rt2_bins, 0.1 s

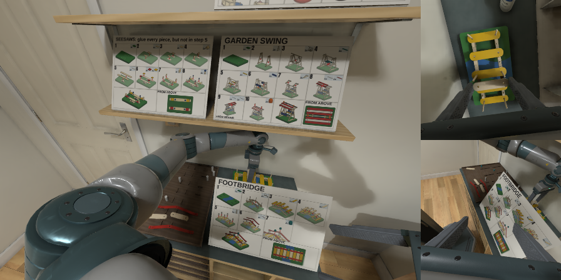R 393 -61 344, -1 71 -71, 100 1 0, 113. L 689 275 91, 0 0 -100, -87 -49 0, 89. Base. Head 42 36. Camera 121 59 742, 60 54 -59, 67 -74 0

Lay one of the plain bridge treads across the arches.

0 128 128 128 128 128 128 31 129 127 126 128 128 128 87 128 128 128 128 128
